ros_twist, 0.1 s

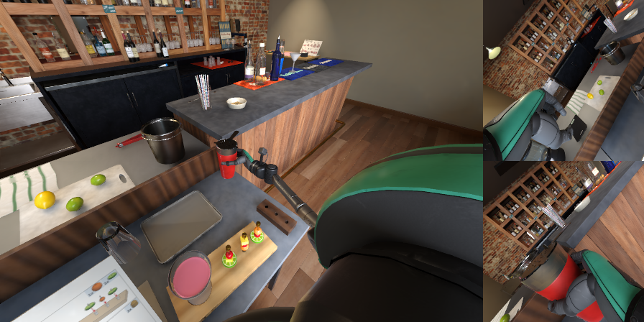R 611 -358 160, 64 76 -12, 76 -65 -1, 74, tips 17 4 124, 20 94 125, 4 92 125, -13 91 122, -28 88 109. L 324 415 581, 34 11 -93, -91 28 -30, 14, tips 15 -26 124, 15 -67 125, 7 -43 74, -10 -40 66, -22 -39 60. Base. Head -36 39. Camera 72 -57 647, 62 -45 -64, -59 -81 0

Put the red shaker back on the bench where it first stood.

right_twist: {linear: {x: 0.000, y: 0.000, z: 0.000}, angular: {x: 0.00, y: 0.00, z: 0.00}}
right_gripper: {position: 0.059}
right_thumb: {thumb_x: 0.000, thumb_y: 0.000, thumb_z: 0.000}
right_index: {index_x: 0.000, index_y: 0.000, index_z: 0.000}
right_middle: {middle_x: 0.000, middle_y: 0.000, middle_z: 0.000}
right_ring: {ring_x: 0.000, ring_y: 0.000, ring_z: 0.000}
right_little: {little_x: 0.000, little_y: 0.000, little_z: 0.000}
left_twist: {linear: {x: 0.000, y: 0.000, z: 0.000}, angular: {x: 0.00, y: 0.00, z: 0.00}}
left_gripper: {position: 0.014}
left_thumb: {thumb_x: 0.000, thumb_y: 0.000, thumb_z: 0.000}
left_index: {index_x: 0.000, index_y: 0.000, index_z: 0.000}
left_middle: {middle_x: 0.000, middle_y: 0.000, middle_z: 0.000}
left_ring: {ring_x: 0.000, ring_y: 0.000, ring_z: 0.000}
left_little: {little_x: 0.000, little_y: 0.000, little_z: 0.000}
cmd_vel: {linear: {x: 0.006, y: 0.001}, angular: {z: 0.01}}
head: {pan: 0.00, tilt: 0.00}
